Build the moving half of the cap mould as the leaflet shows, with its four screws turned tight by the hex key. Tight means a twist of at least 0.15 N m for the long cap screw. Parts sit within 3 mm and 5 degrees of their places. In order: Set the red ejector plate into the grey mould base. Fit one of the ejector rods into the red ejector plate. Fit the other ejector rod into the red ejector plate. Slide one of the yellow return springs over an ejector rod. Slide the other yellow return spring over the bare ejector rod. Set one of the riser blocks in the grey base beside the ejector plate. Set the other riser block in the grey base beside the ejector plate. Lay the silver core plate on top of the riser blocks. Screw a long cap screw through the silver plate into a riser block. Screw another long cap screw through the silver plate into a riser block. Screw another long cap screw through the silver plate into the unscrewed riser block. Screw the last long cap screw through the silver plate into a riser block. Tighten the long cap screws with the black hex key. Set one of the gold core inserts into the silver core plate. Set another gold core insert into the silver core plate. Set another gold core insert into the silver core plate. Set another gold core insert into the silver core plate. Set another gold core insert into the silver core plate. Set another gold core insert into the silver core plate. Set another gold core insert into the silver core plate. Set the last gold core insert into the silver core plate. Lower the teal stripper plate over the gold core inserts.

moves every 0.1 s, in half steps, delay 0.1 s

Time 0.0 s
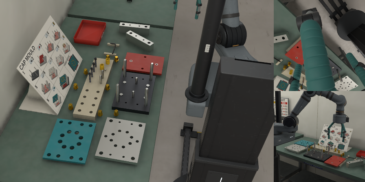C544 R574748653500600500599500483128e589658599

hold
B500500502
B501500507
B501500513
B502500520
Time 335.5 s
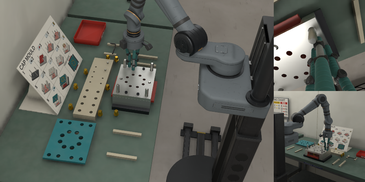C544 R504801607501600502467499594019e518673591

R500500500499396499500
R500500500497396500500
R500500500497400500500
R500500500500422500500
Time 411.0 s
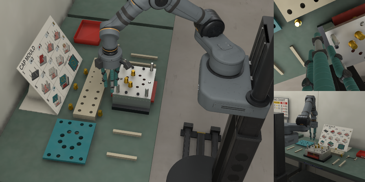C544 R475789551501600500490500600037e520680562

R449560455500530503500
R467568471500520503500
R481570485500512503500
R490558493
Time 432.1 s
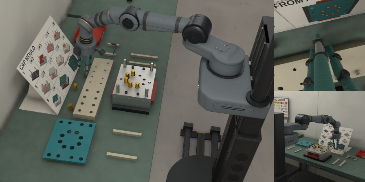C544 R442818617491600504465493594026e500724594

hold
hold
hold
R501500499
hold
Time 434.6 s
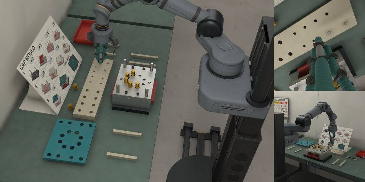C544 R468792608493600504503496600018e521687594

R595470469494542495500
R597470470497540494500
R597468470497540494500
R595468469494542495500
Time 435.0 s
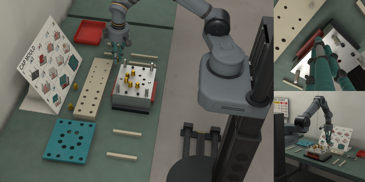C544 R486786602496600504529498596018e532678592

R595472469494540495500e569462491
R591486470496538496500
R583504473496536496500
R560532480496526496500
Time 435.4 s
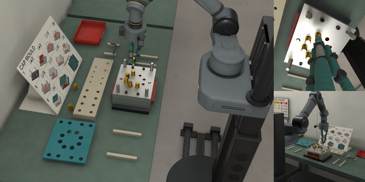C544 R508782595498600501558500582018e550667588

R535554489497514497500
R514552497499506499500
R504534498
R500516500
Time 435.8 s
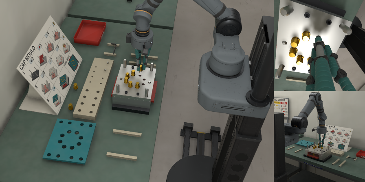C544 R513792593500600500563500578018e548672589

hold
hold
R500498500
hold
R499502499503500500500
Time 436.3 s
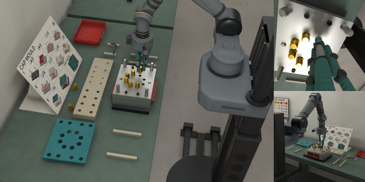C544 R513793593500600500563500578018e548672589

R499506499507500498500
R500510497510500498500
R500512497508500500500
R501512499
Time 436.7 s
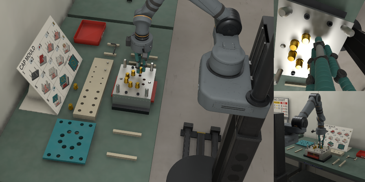C544 R513795593500600505563496578018e546673586

R501512501
R499514501
R499516501
R500516500
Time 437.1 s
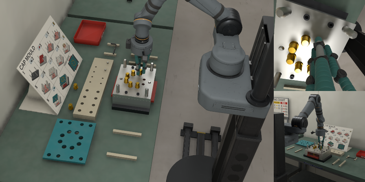C544 R513798593501600505563495577018e544675586

R500514500
R500506500
hold
hold
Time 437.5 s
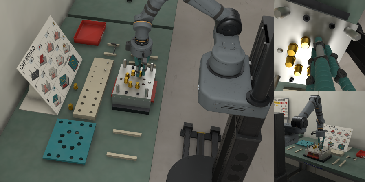C544 R513800593500600505563496577018e543676586

R500500500501500499510
hold
hold
hold
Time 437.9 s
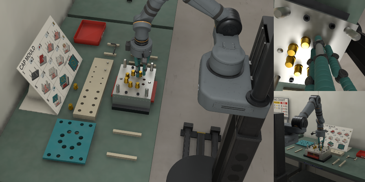C544 R513800593501600506563495577028e543677586

hold
hold
R500494500
R500480500
R496458499
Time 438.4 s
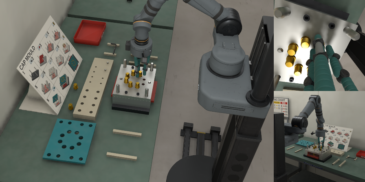C544 R513798593501600506563495577028e544675586

R486432498499502501500
R462426497
R431438495499504501500
R406464491499506501505
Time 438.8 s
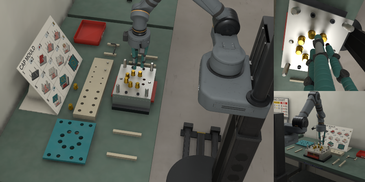C544 R505784592499600505565496576028e546668586

R394492490500508503500e438532493
R391510491500508503500e432548494
R391516493499506504500e428546495
R391516493499506507500e426544494
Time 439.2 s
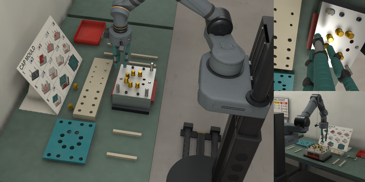C544 R482784591498600504569498573033e531676585

R389516492500506506500e428548489
R389516492500506506500e428556489
R391516491499506507500
R392518492499508507500
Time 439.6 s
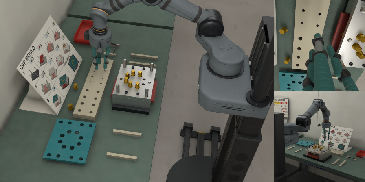C544 R459787590496600503572501569033e514688583

R394522493500508506500
R402534493500506506500
R419548495500504506500
R442560498
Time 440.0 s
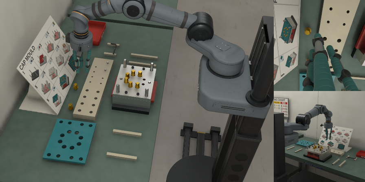C544 R439794588494600502575503566033e499703579

R465568500502502504500
R480564501
R490550502
R496530502
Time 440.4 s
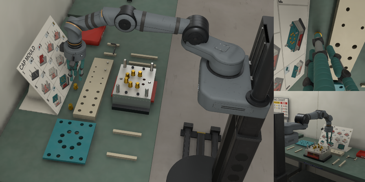C544 R434806588493600503576503565033e494715577

R499512501500500503500
hold
hold
hold
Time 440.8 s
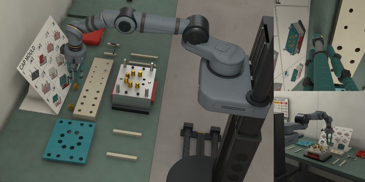C544 R434808588492600503576504565033e494716577

R497512500
R497522500
R496536499499498501500
R494542500
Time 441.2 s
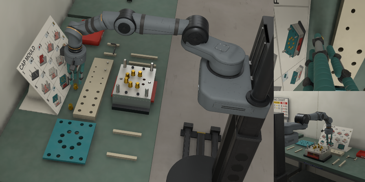C544 R433812588492600502576505565033e494719577

R496538502
R497528500
hold
R500504500
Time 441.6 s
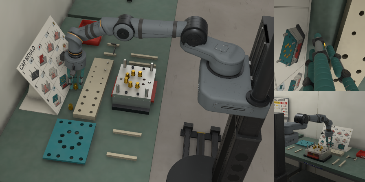C544 R432818588492600502575505566033e493724576

hold
R500500500500500500467
hold
hold
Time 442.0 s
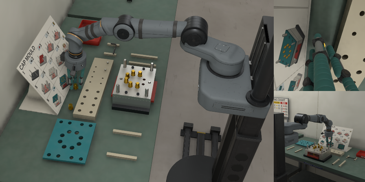C544 R432818588491600502575505566026e493724576

hold
hold
hold
hold
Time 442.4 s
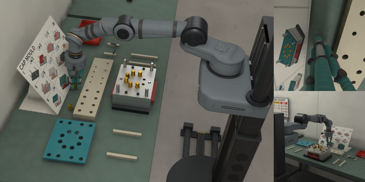C544 R432818588491600502575505566018e493724576

hold
R500498500
R499486501e503496503
R501468501
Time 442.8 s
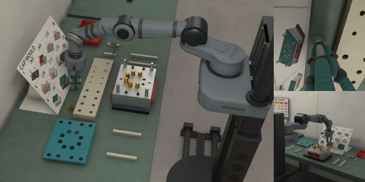C544 R432817588491600502575505565018e493724577

R511442500500498500500
R524424498501494499500
R549422494500486497500
R572430491498478496500
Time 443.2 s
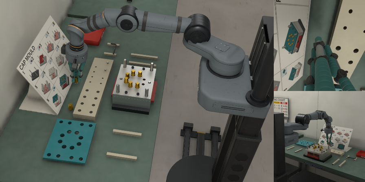C544 R437803588491600503572505569018e499709579

R592446490498472496500
R604460488500470494500
R610470488501468493500
R610470488500468492500
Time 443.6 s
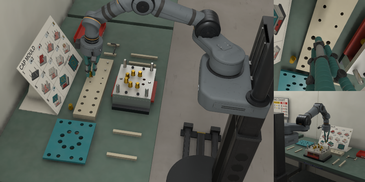C544 R458794585492600502555503583018e515691581

R609470487498468493500e572444505
R610470488498468493500e574446503
R611472487498468493500e574446501
R610470488500468494500e575446499
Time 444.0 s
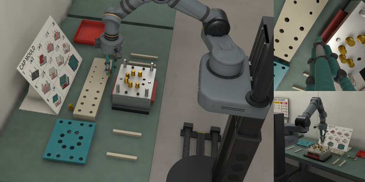C544 R479788583494600500537502593018e528681582

R610472488501466493500e575450496
R609472487501466493500
R607484488500468492500
R600498490498470493500
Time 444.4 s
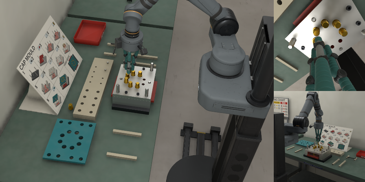C544 R505782579497600501511500599018e548667580

R573528492500478494500
R547552494500486497500
R521554498
R506540500
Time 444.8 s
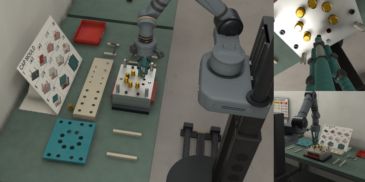C544 R516790578499600500499500600018e550669579

R503520500
R503506500500500500500
hold
hold
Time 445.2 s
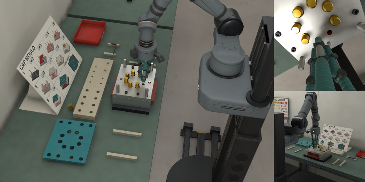C544 R517793578499600500499500600018e549670579

R500502500499500501500
R500504500497500506500
R501508499496500507500
R503508500495500509500
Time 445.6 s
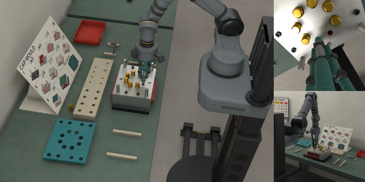C544 R517794578496600499499501600018e550671580

R501512501
R501514501
R499516499
R499516499
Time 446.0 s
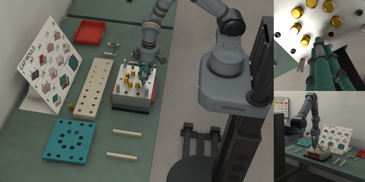C544 R517797578494600497499503600018e549672580

R500514500
R500512500
R500508500
hold
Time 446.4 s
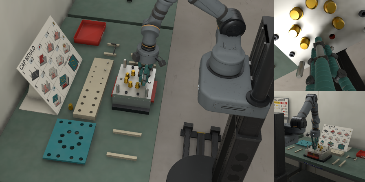C544 R517800578494600497499503600018e548674580

hold
R501500501500500500510
hold
R500500500
hold
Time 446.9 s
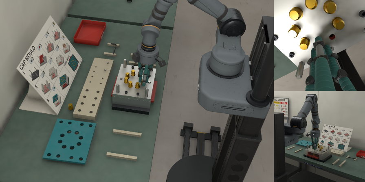C544 R517800578494600497499503600025e548674580

R500498500
R500486500
R500470500
R491446497500498500500
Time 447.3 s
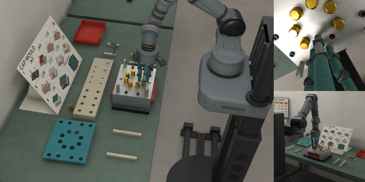C544 R517798578494600497499503600028e549672580

R479428494e531460499
R450430486500494500500
R426446477501490499505
R406474472503490497500
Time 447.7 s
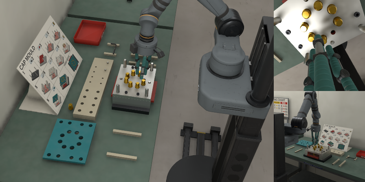C544 R512785576493600497497503600028e553666580

R396500468501490499500
R396512468501488499500
R397512469503488500500
R397512469501488501500
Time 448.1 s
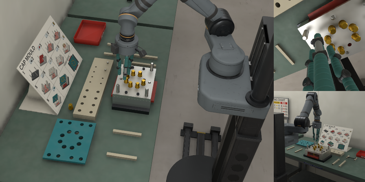C544 R488783570496600497487502599033e533673575

R397512469501488501500e426550477
R397512469503488503500
R397512469503488503500
R397514469501488501500
